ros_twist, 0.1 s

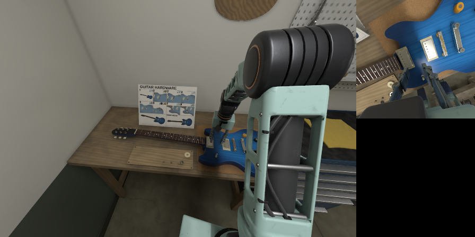R 492 61 119, 1 -1 -100, -4 -100 1, 44. Base. Head 15 42. Camera 1 157 687, 72 19 -67, 26 -97 0

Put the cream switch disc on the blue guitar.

twist: {linear: {x: -0.080, y: 0.175, z: 0.000}, angular: {x: -0.03, y: 0.04, z: 0.17}}
gripper: {position: 0.047}
cmd_vel: {linear: {x: 0.000, y: 0.000}, angular: {z: 0.00}}
head: {pan: 0.00, tilt: 0.00}
